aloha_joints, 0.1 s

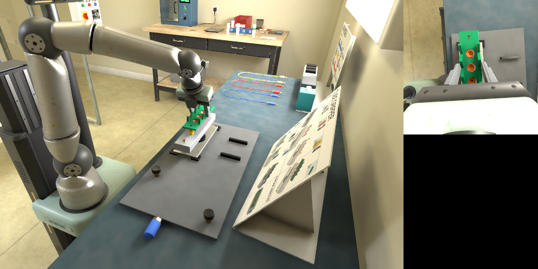R joints -43 -3 -13 110 27 61 109, 364 293 124, -1 47 -88, 100 1 0, 50. Torso joints 318. Camera 662 -438 529, -31 78 -54, 92 38 2
[-0.752, -0.045, -0.222, 1.911, 0.475, 1.071, 1.899, 0.45, 0.318]

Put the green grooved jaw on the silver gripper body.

[-0.751, -0.042, -0.221, 1.928, 0.481, 1.053, 1.888, 0.38, 0.318]
